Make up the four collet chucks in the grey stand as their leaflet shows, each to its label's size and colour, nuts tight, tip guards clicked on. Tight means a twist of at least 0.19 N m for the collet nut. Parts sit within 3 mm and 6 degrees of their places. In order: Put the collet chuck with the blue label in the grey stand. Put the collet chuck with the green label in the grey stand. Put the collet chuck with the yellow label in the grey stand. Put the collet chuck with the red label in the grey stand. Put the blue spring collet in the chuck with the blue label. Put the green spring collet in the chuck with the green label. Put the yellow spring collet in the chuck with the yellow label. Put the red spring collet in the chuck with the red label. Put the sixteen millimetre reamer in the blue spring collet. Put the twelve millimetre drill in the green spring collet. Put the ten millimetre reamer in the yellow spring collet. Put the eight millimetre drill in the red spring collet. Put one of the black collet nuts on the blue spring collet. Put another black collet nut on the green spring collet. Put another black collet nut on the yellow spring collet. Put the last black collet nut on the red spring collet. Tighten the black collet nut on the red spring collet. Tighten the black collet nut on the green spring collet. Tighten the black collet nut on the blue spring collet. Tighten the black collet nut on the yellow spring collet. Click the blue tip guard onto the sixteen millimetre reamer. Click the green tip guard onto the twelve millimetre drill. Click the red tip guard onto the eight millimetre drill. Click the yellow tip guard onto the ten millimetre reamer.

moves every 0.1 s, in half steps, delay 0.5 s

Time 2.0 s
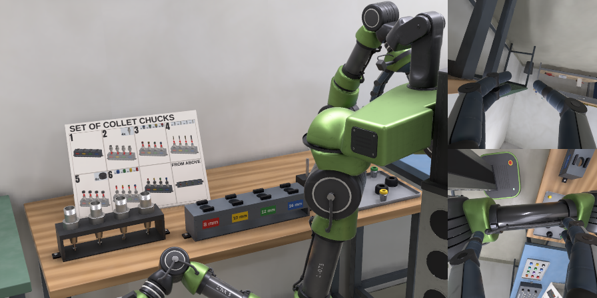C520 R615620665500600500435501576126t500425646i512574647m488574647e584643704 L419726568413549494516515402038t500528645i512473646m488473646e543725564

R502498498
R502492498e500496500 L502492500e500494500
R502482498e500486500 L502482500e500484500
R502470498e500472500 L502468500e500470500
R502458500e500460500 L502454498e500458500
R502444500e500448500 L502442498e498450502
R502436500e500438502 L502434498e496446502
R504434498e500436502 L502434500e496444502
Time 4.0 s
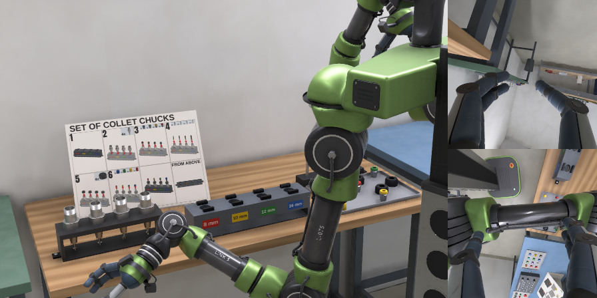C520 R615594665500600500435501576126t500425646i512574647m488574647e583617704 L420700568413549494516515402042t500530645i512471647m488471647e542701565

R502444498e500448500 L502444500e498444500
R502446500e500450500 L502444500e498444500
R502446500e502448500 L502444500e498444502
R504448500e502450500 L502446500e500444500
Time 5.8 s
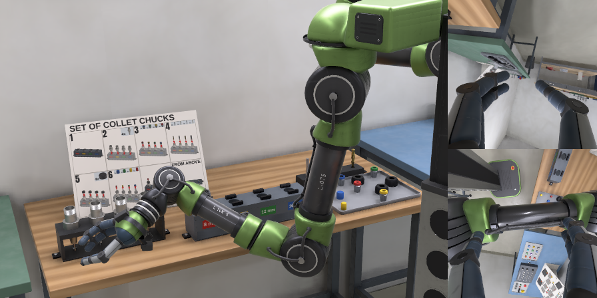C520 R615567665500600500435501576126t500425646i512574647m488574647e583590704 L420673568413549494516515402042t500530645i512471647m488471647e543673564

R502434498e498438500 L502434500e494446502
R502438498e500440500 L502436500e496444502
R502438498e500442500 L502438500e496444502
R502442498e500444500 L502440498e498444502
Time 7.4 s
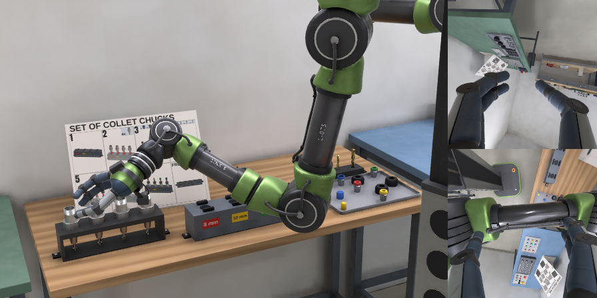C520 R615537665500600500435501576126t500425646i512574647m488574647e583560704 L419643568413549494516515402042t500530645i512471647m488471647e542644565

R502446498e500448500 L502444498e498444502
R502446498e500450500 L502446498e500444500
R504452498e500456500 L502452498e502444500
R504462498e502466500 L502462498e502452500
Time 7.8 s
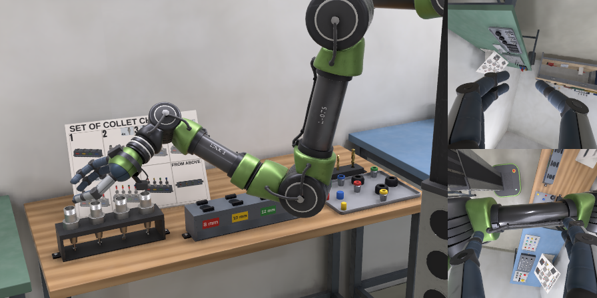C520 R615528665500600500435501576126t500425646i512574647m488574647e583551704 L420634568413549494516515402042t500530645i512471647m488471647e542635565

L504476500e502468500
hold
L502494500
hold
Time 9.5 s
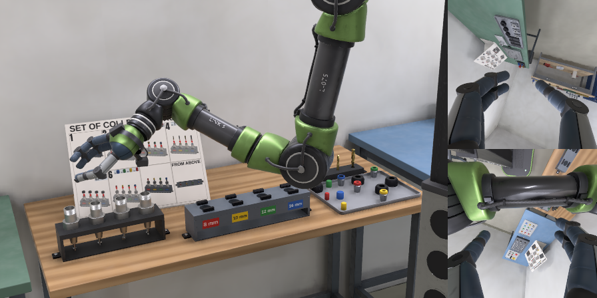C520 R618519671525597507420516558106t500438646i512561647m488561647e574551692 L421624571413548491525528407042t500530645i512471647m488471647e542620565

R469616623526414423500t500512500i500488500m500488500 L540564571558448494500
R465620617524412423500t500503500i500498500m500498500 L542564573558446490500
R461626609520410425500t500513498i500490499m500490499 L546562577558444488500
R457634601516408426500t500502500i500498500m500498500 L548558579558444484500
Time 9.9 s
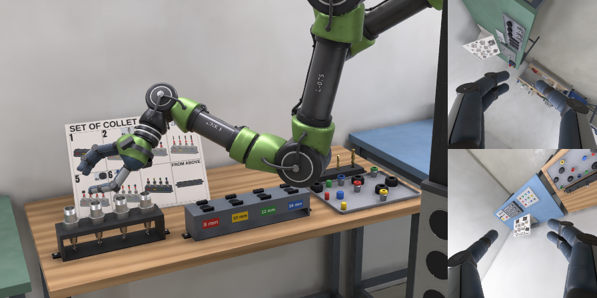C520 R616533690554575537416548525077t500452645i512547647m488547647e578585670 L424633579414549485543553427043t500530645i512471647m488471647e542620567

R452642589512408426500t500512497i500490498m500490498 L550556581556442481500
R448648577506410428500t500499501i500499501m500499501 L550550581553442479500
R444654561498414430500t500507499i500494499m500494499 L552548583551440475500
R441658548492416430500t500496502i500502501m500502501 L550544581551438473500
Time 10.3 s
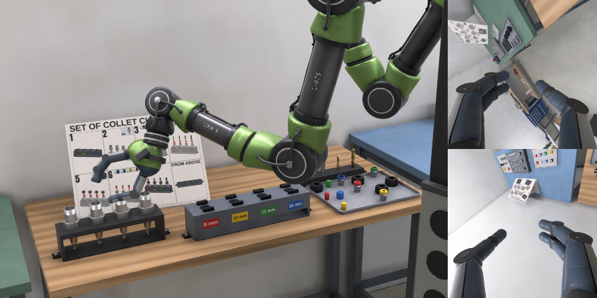C520 R611550711555542572439579500052t500465645i512534647m488534647e609614649 L430644590420556478560570462043t500530645i512471647m488471647e539619570

R439662532482422432500 L550540581549436471500
R443660522476428435500t500495501 L548534577545438471500
R456634509475442447500 L540524561535450473500
R474602503477458459500 L529516543527462479500
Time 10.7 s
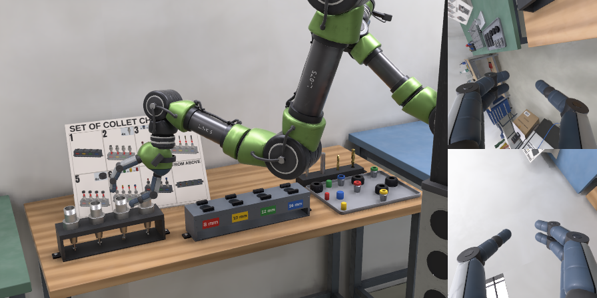C520 R603570727525517595481597487037t500474644i512528646m488528646e646621628 L438654603434570474572569506043t500531645i512471647m488471647e535618573

R484576498479470469500 L521510529520472485500
R486560496483476474500 L519508524516476488500
R486554496483478476500 L519508522516478490500
R486558496481478474500 L519508524516476488500
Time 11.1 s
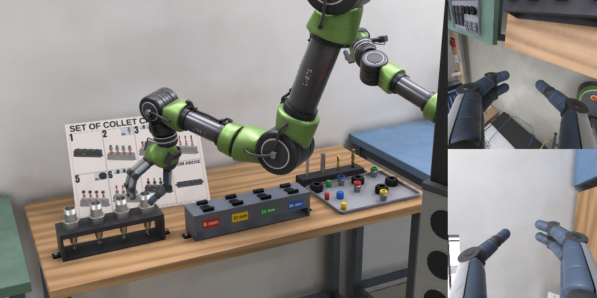C520 R591595734489521597525595482041t500470646i512529647m488529647e657618613 L447661616455586475571551548043t500531645i512471647m488471647e532616576

R484584490469470461500 L525510533522468481500
R486612482457462449500 L529512543527458475500
R497628470442456439500 L533514547529454471500
R513630460436456440500 L531512543529454471500
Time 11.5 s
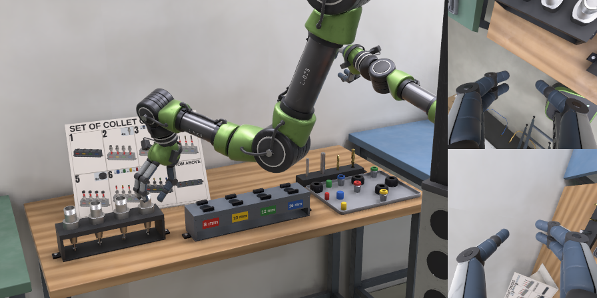C520 R587610734475535590548585479043t500469646i512529647m488529647e656618609 L451664623469593480564537567043t500531645i512471647m488471647e530616577

R533618449432456440500 L527508535523460475500
R547604445429456444500 L521504527520468481500
R559586442427456446500 L514502516512480488500
R565568444427456450500
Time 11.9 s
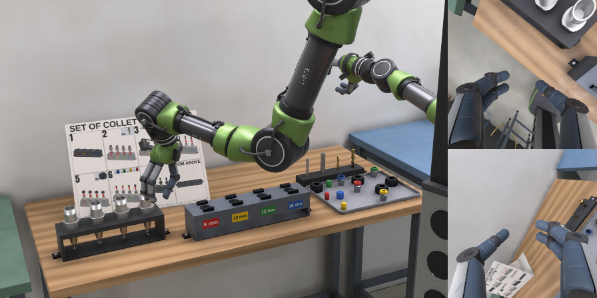C520 R583623733470553580567571477043t500469646i512529647m488529647e654618610 L455666629480597486555523581043t500531645i512471647m488471647e530615577

R565548450433458456500
R557532458441462466500
R539516473459474477500
hold
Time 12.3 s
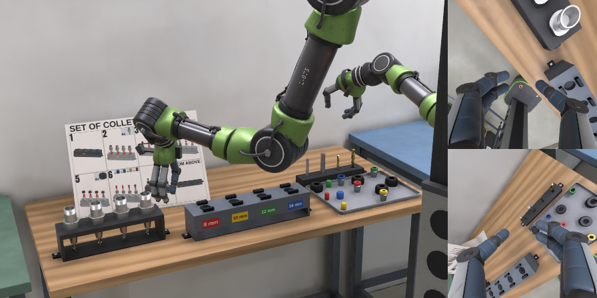C520 R586644725478585548591536478043t500469646i512529647m488529647e648620617 L459668635497600497536504593043t500531645i512471647m488471647e529616577

hold
hold
hold
hold
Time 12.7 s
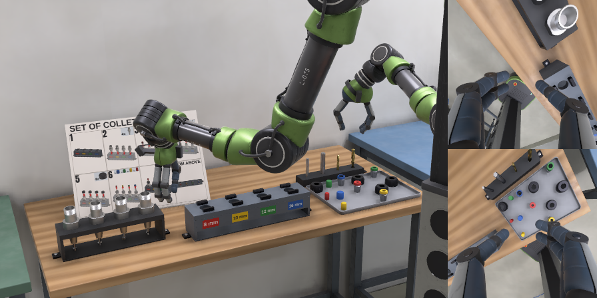C520 R597654716495599510600506493043t500469646i512529647m488529647e642621630 L460668637500600499532501595043t500531645i512471647m488471647e529616576

hold
B501501499
B505509492
B513523480
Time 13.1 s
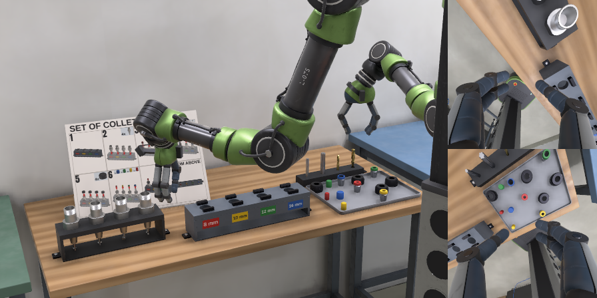C520 R599655714500600500600500499043t500469646i512529647m488529647e641621634 L461668636500600499532501595043t500531645i512471647m488471647e530616576

B520536468
B525543461
B526545460
B523540465
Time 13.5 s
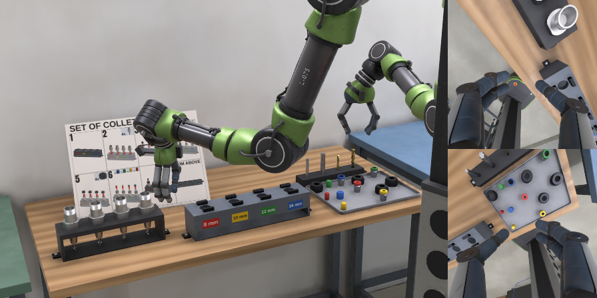C520 R599655714500600500600500499043t500469646i512529647m488529647e641621634 L460668637500600499532501595043t500531645i512471647m488471647e529616576

B516528475
L514492500 B508513488
hold
hold
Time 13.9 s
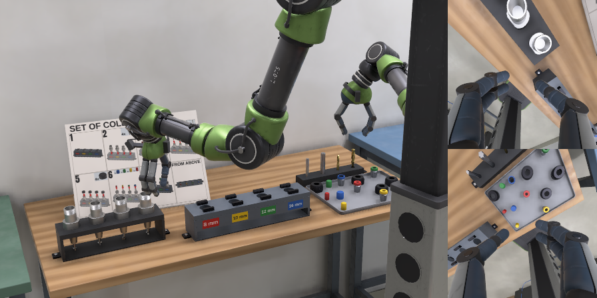C520 R595655712500600500599500489043t500469646i512529647m488529647e631621629 L449668648500600499541501591043t500531645i512471647m488471647e514615581

hold
hold
hold
hold
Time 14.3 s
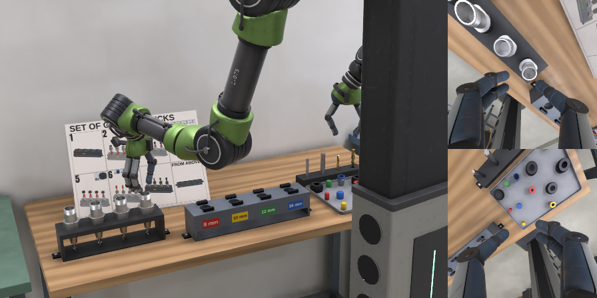C520 R590655711501600500599499483043t500469646i512529647m488529647e620621625 L441669656500600499546501589043t500531645i512471647m488471647e501616585

hold
hold
hold
hold
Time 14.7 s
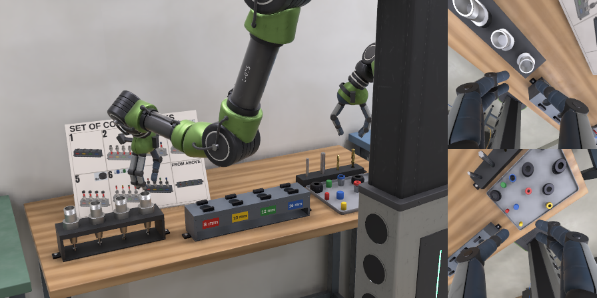C520 R593655711500600500599500483043t500469646i512529647m488529647e621621625 L443668656499600499546501589043t500531645i512471647m488471647e501616586

hold
hold
L492502512
L491504522
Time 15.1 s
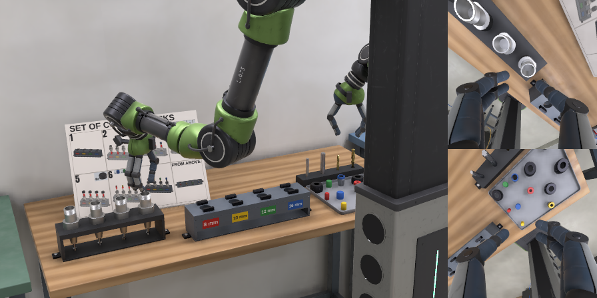C520 R591655711500600500599500483043t500469646i512529647m488529647e620621625 L442668656500600499546501589043t500531645i512471647m488471647e501616586

L491514524502500500500
L494522518
L498522508
hold
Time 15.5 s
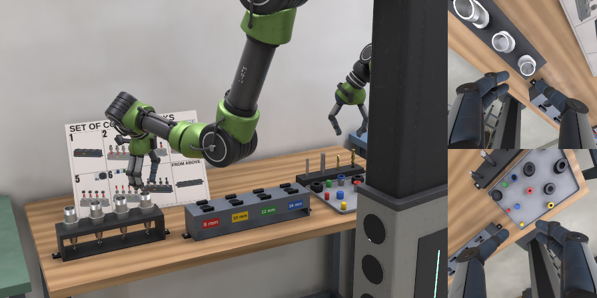C520 R592655711500600500599500483043t500469646i512529647m488529647e620621625 L442668656500600499546501589043t500531645i512471647m488471647e501616586

hold
hold
hold
L502518500t500498500i500502500m500502500
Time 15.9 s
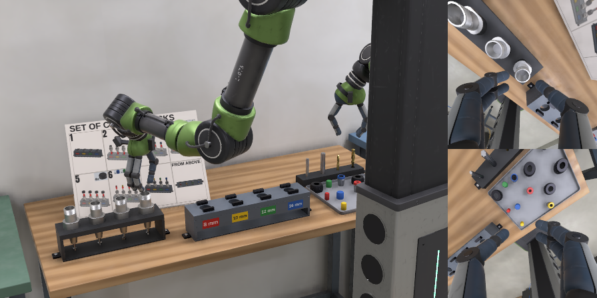C520 R591655711500600500599500483043t500469646i512529647m488529647e620621625 L441671660500600500546500589043t500531645i512471647m488471647e499614588

L500536500t500493499i500506499m500506499
L500550500t500497500i500502500m500502500
L500550500t500492498i500507499m500507499
L500536498t500502501i500498501m500498501
L502520498t500503501
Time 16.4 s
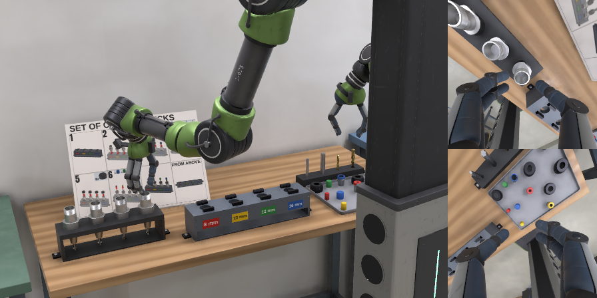C520 R591655711500600500599500483043t500469646i512529647m488529647e620621625 L441672660500600500546500589043t500531645i512471647m488471647e499614588

L502506498
hold
hold
Lt500496500i500505500m500505500
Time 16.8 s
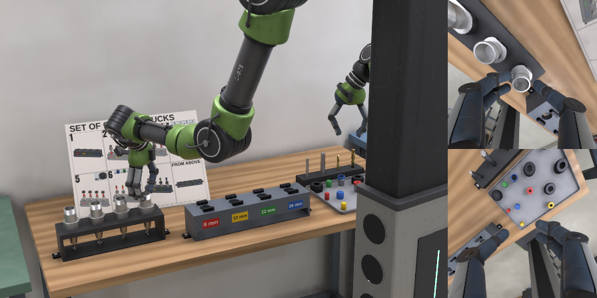C520 R591655711500600500599500483043t500469646i512529647m488529647e620621625 L440679660500600500546500589034t500525645i512475646m488475646e498614589

Lt500495500i500506500m500506500
Lt500495500i500506500m500506500
Lt500495500i500506500m500506500
Lt500495500i500506500m500506500
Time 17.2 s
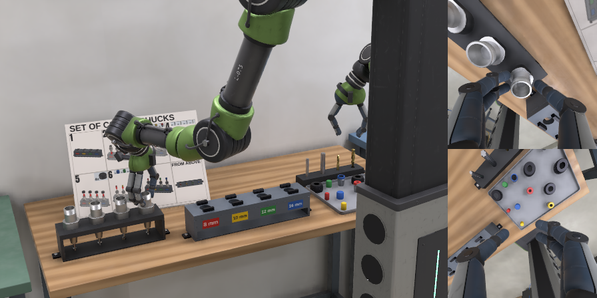C520 R591655711500600500599500483043t500469646i512529647m488529647e620621625 L440682660500600500546500589038t500528646i512473647m488472647e498614589

Lt500495500i500506500m500501500
Lt500496498i500504498m500505498
Lt500489495i500509496m500510496
Lt500486494i500511495m500513495
Lm500512496
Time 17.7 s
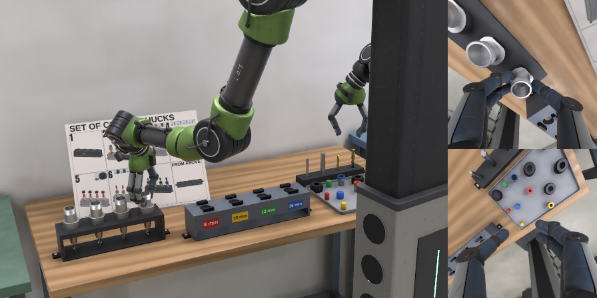C520 R591655711500600500599500483043t500469646i512529647m488529647e620621625 L440682660500600500546500589026t500522646i512479647m488478647e498614589

hold
Li500510497
hold
hold
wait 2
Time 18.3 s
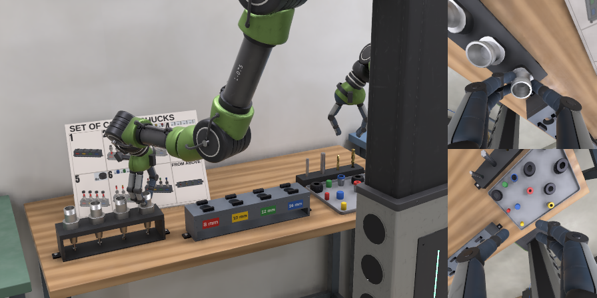C520 R591655711500600500599500483043t500469646i512529647m488529647e620621625 L440682660500600500546500589022t500520645i512481646m488480647e498614589

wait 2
L502478498
L502458498
L500428500t500486495i500511496m500512496
L502404500i500512496m500513496
L504392500498500500500t500484494i500514495m500514495
L512394500t500482493i500515495m500516495
L536410507
L564428516
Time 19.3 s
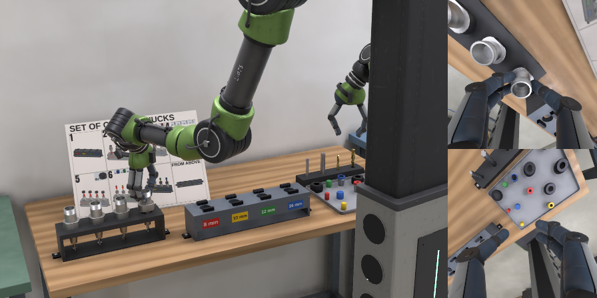C520 R591655711500600500599500483043t500469646i512529647m488529647e620621625 L440679660500600500546500589022t500520645i512481647m488480647e498614589

L597448525
L617460531
L629470533
L633476535498500500500
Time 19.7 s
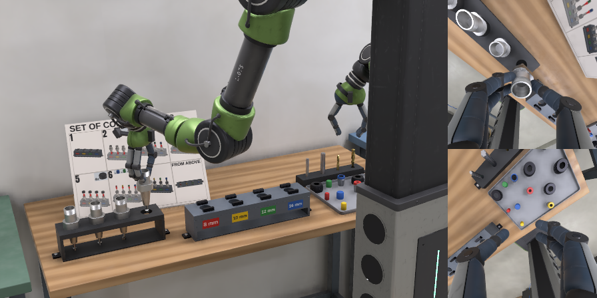C520 R591655711500600500599500483043t500469646i512529647m488529647e620621625 L441663660500600500546501589022t500520645i512482647m488480647e499614588

L633482535
L631484535
L633488535
L633490535500500500500
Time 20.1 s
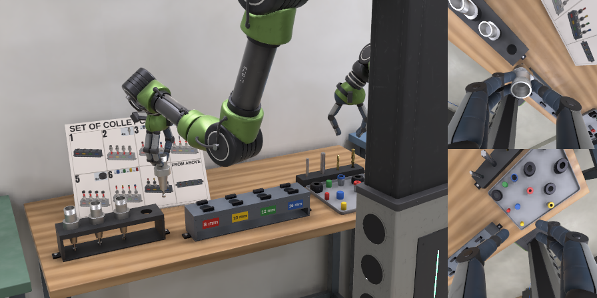C520 R591655711500600500599500483043t500469646i512529647m488529647e620621625 L456654665500600499546501589022t500520645i512482647m488480647e504616588

L633492535
L633494535
L633496535
L633498535500500500500
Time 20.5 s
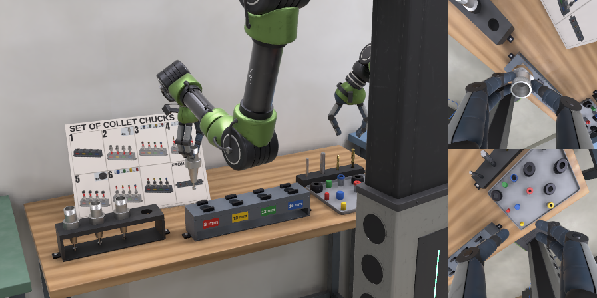C520 R592655711500600500599500483043t500469646i512529647m488529647e620621625 L477652671499600498546502589022t500520645i512482647m488480647e513618585

L633500535
L633502535
L633506535
L631510535
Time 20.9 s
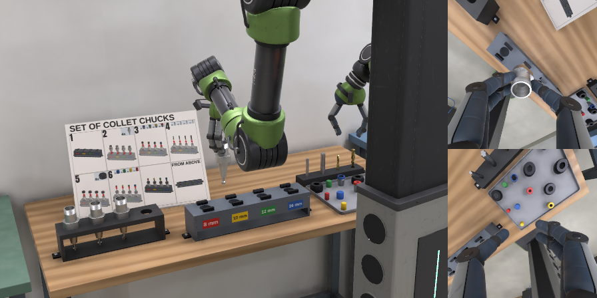C520 R592655711500600500599500483043t500469646i512529647m488529647e620621625 L499651677499600498546503589022t500520645i512482647m488480647e519619584

L625516533
L615526529500500500500
L587542520
L556556513
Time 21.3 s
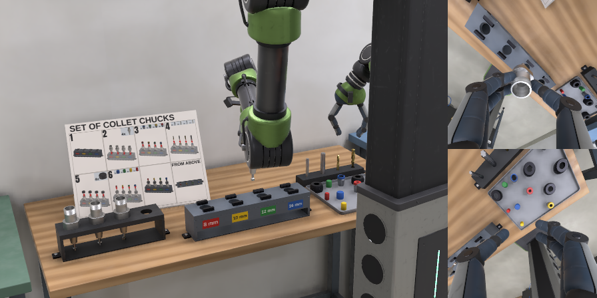C520 R592655711500600500599500483043t500469646i512529647m488529647e620621625 L520652683498600497546503589022t500520645i512482647m488480647e523619586

L528566505
L510572500
L502568496
L500560496
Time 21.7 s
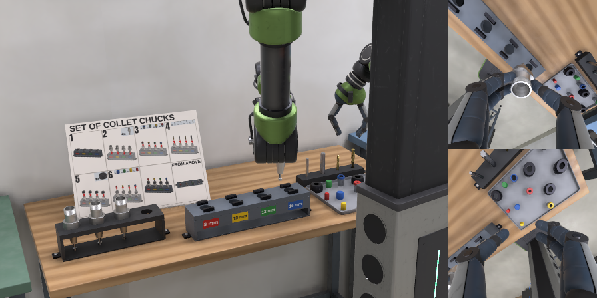C520 R592655711500600500599500483043t500469646i512529647m488529647e620621625 L540656689498600497546504589022t500520645i512482647m488481647e527618590

L500538496
hold
hold
hold
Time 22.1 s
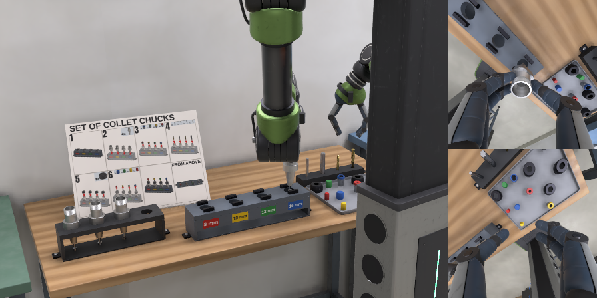C520 R592655711500600500599500483043t500469646i512529647m488529647e620621625 L545667690498600497546504589022t500520645i512482647m488481647e529618591

hold
hold
hold
L498496496
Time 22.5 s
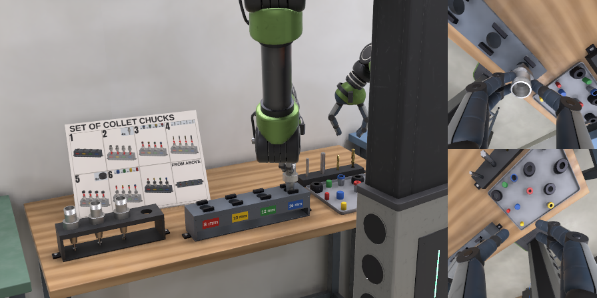C520 R592655711500600500599500483043t500469646i512529647m488529647e620621625 L545673690498600497546504589022t500520645i512482647m488481647e529618590

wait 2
L498498498
L496502500
L494504500500498500500
L494506500
L496508500500496500500
L498508498
L500510498
